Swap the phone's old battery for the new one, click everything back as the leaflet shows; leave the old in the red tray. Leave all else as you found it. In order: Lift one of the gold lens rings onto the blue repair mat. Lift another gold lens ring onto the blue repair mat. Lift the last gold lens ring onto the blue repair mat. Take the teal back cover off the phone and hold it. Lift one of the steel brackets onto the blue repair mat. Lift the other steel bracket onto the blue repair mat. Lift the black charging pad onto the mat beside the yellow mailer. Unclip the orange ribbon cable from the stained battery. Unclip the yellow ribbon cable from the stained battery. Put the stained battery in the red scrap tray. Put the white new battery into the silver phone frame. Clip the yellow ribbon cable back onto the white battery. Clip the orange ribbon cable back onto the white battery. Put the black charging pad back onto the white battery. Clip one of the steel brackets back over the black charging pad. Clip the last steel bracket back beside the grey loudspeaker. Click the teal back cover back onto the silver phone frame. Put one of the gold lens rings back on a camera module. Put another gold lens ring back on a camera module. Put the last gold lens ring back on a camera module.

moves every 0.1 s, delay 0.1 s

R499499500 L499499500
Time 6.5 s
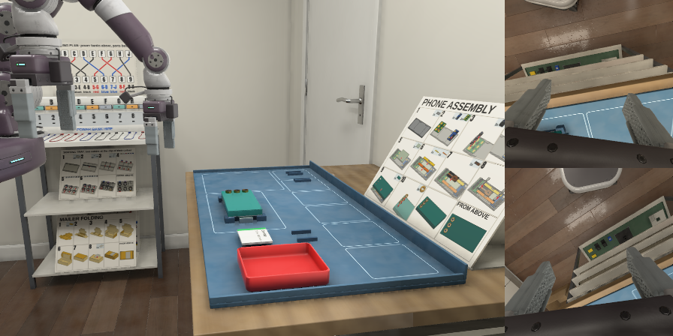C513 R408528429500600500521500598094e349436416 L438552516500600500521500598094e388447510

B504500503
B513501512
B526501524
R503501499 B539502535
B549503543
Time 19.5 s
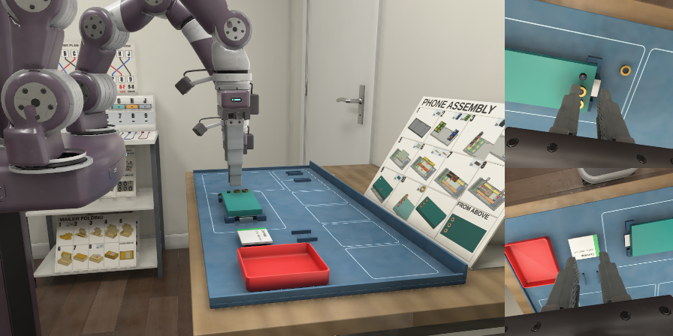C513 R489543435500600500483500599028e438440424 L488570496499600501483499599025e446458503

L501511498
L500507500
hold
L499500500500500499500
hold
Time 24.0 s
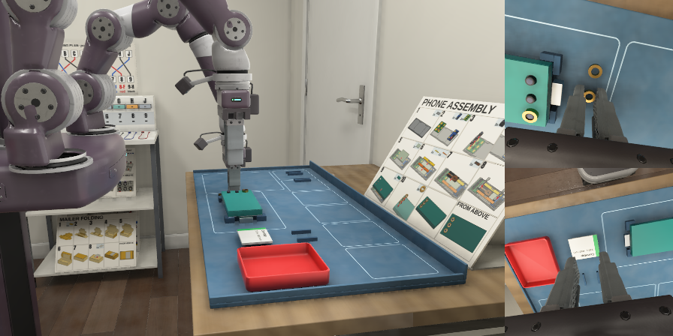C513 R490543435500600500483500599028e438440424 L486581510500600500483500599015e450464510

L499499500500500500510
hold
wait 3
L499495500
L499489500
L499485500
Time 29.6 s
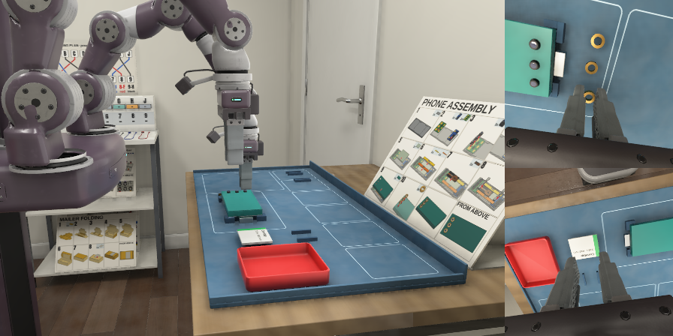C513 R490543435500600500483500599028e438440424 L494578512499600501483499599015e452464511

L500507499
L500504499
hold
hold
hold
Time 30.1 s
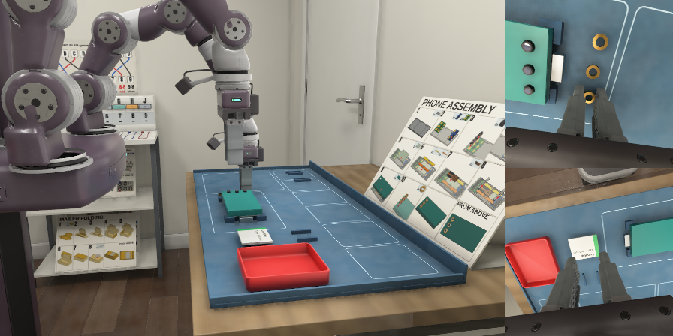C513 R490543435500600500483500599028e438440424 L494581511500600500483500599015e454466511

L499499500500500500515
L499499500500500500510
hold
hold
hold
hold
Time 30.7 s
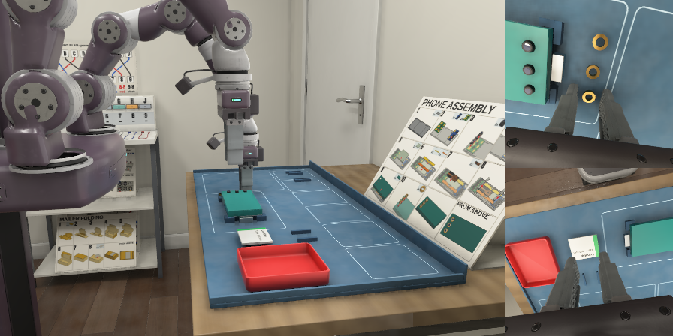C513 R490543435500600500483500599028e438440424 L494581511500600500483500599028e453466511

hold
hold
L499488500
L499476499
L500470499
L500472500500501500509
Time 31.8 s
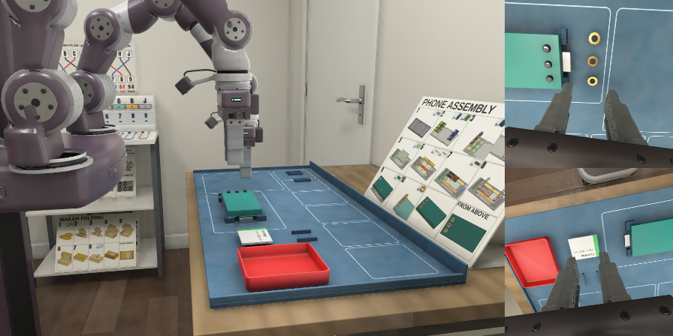C513 R490543435500600500483500599028e438440424 L494567509500600500502500600043e447458510

L498496488500519500509
L498497487500519500500
L498498486500519500509
L498498486500519500500
L498499485500519500508
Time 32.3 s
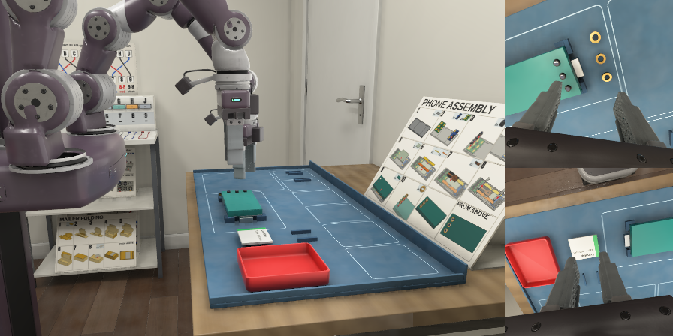C513 R489543435500600500483500599028e438440424 L493566503500600501536499593069e446457507

L498499484500519500500
L497500484499519500509
L497500484499519500500
L498500483500519500506
L498500482500519500500
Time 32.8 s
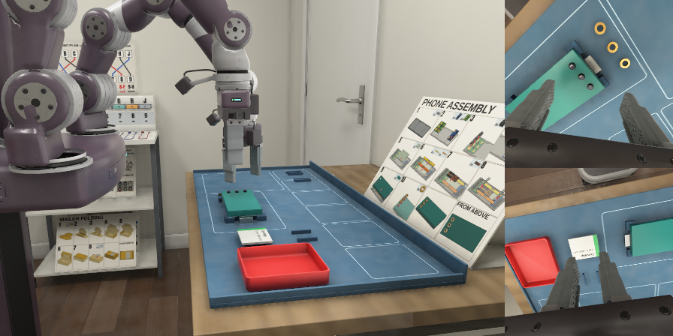C513 R490543435500600500483500599028e438440424 L492566493500600501570500572092e446458501

L497500482500519500500
L497500483500519500500
L497500484499519500500
L497502484499519500500
L498503485500519500500
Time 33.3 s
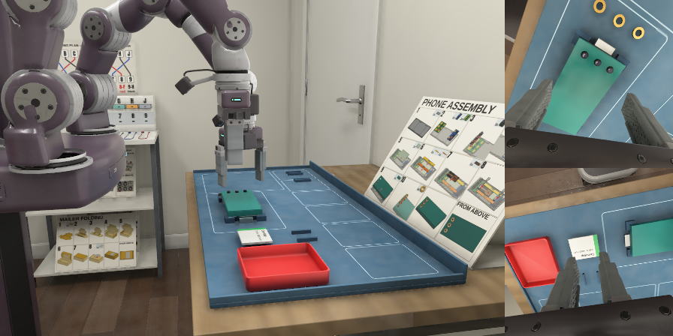C513 R490543435500600500483500599028e438440424 L492566485500600501589500546092e446458498

L498506488500519500500
L498509491500517500500
L498512495500511500500
L498512499
L499511501
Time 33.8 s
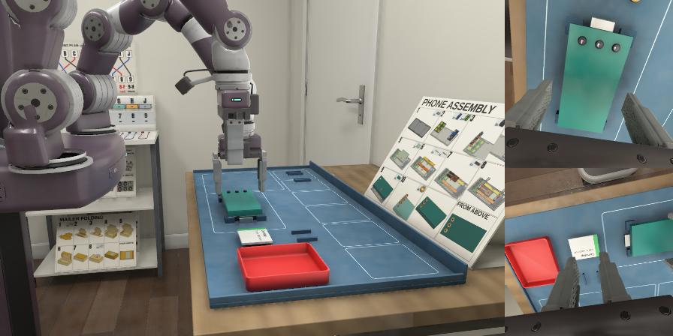C513 R490543435500600500483500599028e438440424 L491571479500600501599500516092e448462493

L500510501
L499509501
L499507501
L499504501
hold
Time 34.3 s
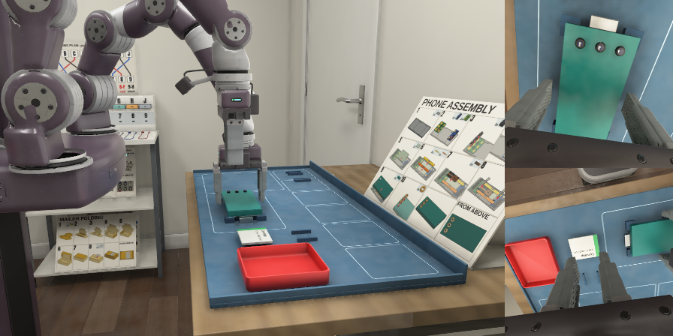C513 R490543435500600500483500599028e438440424 L491576479500600501599500516092e450465493

hold
hold
L499500500499500500489
L500500499499500500460
L500500500500500500460
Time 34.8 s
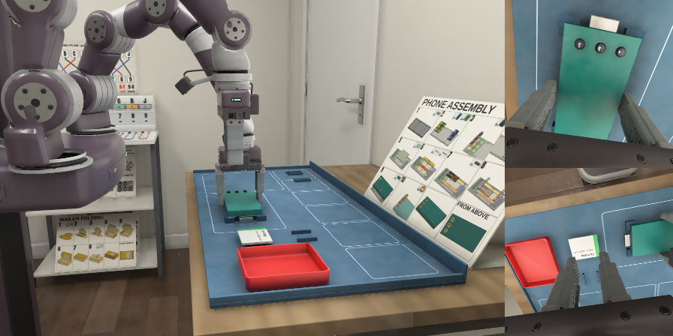C513 R490543435500600500483500599028e438440424 L491577479500600500599500516075e450465493

L499500500500500500490
L499500500500500500490
L499500500500500500490
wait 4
L499499500
L499498499
L499497499
L499496499
hold
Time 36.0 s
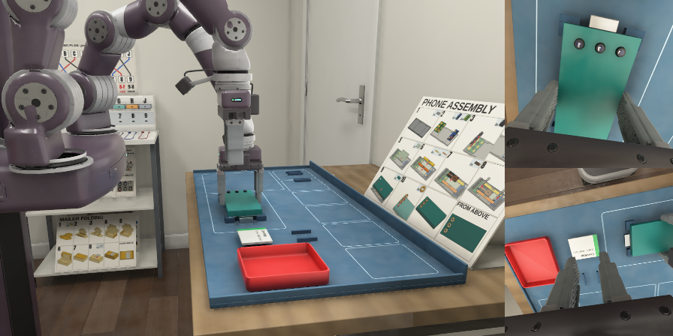C513 R490543435500600500483500599028e438440424 L491577479500600500599500516075e450465493

L498494500
L498496500
L499497500
hold
L499497500
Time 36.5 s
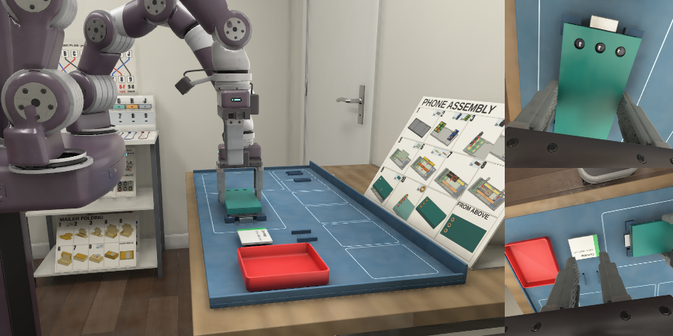C513 R490543435500600500483500599028e438440424 L491575479500600500599500516075e449464493

hold
hold
hold
L500491500
L500484500
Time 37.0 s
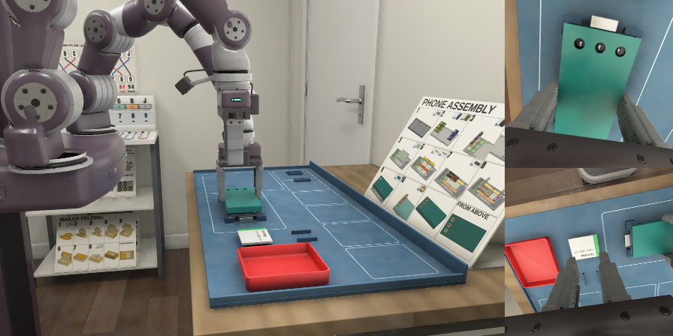C513 R490543435500600500483500599028e438440424 L491574479500600500599500516075e449464493

L498482505
L496484512
L496488520
R499500501 L495494526
R500502506 L495498530
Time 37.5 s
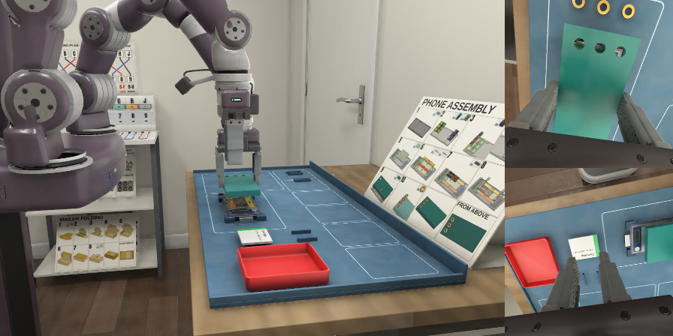C513 R489543435500600500483500599028e438440424 L490567487500600500599500516075e445458499

R501504512500500500503 L496500531
R501506516 L494500532
R502508518500500500494 L493500532
R502508520 L493499532
R502509521 L494499532
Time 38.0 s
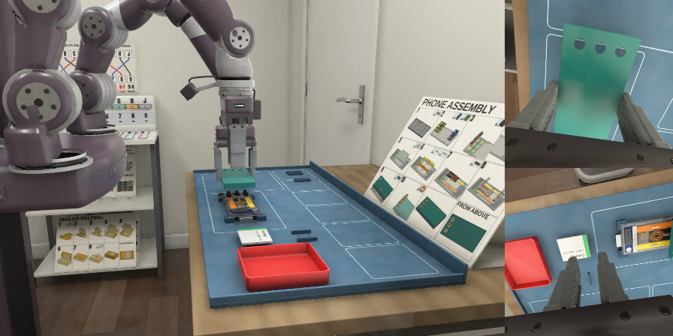C513 R491546442500600500483500599025e441441427 L487567502500600500599500516075e444456506

R501510522 L493499532
R501510523 L493500533
R500510523 L492499534
R500510523500500500497 L492499534
R501511522 L493499531
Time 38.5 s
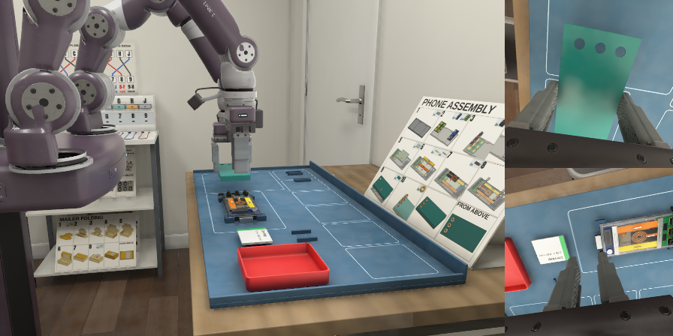C513 R492553456500600499483501599022e447446435 L484567521500600500599500516075e441454517

R503510522 L494500528
R503509520501500499500 L495500525
R502509518 L496499522
R501508515 L496498520
R500506513501500500503 L497498517
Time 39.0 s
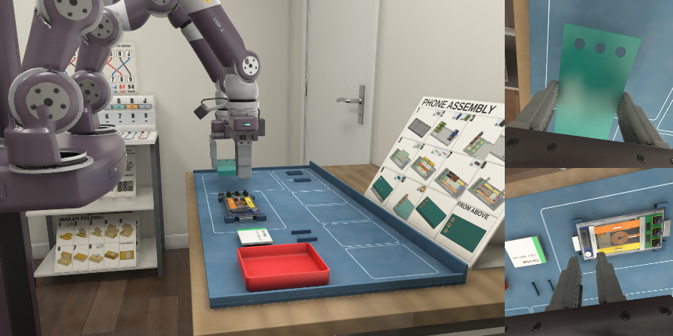C513 R493558465500600499483501599022e451450441 L482567533500600500599500516075e440455522

R499503508 L498499509
R499501502500500500495
L499499499
R499499499
hold
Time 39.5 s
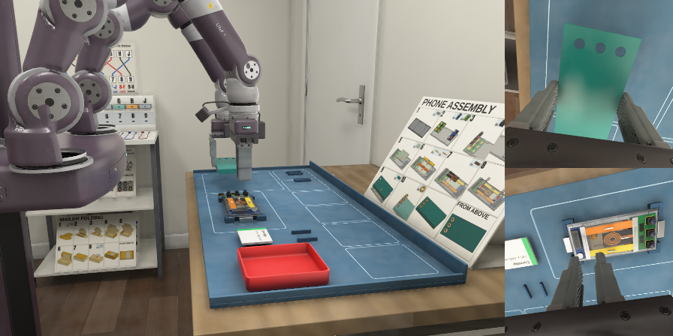C513 R494559468500600499483501599020e452451443 L481567537500600500599500516075e440455525

L499499500
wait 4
L499499499
R499499498 L499499498
hold
hold
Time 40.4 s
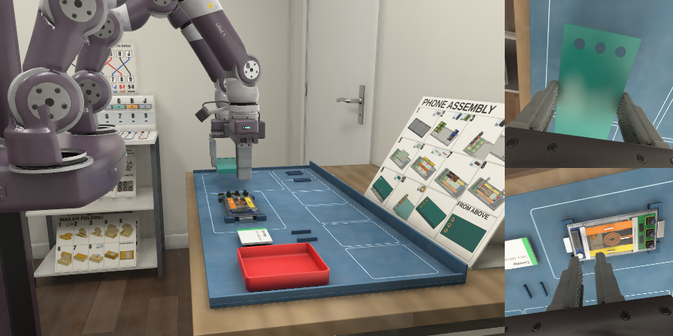C513 R493559468500600499483501599020e452451443 L481567537500600500599500516075e440455525

hold
R499501499500492500507
R499502499500484500515
R498503498501481500500
R498504499501481500507
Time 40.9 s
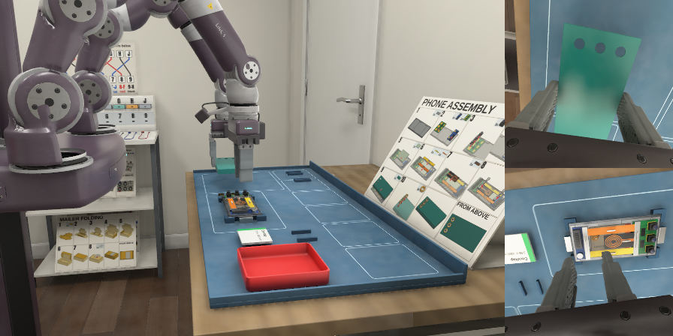C513 R493560468500600499469501595035e452452443 L481567537500600500599500516075e440455525

R499505499500481500500
R499505500500481500507
R498505500500481500500
R498505499500481499507
R499506498500481499500
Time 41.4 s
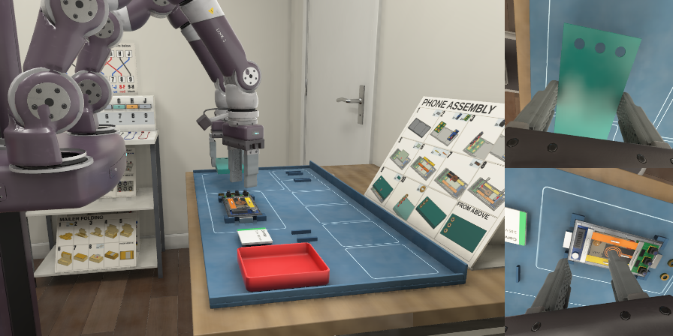C513 R493562468500600500440500580049e453453444 L481567537500600500599500516075e440455525

R499505498500481500508
R499505498500481500500
R499506498500481500507
R499507499500482500500
R499507499500482500500
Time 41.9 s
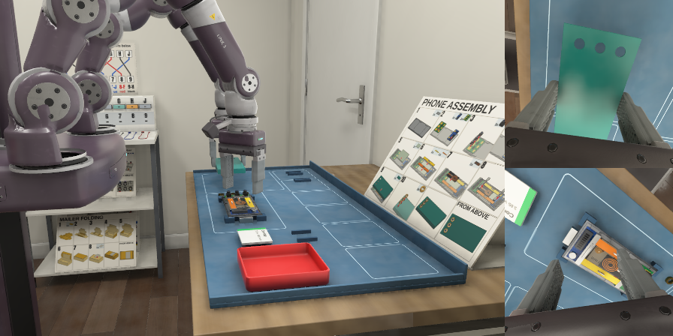C513 R493566467500600500416500554071e455454444 L481567537500600500599500516075e440455525

R499507499500481500500
R499507499500481500500
R499506499500481500500
R499505499500481499504
R499505499500481499500
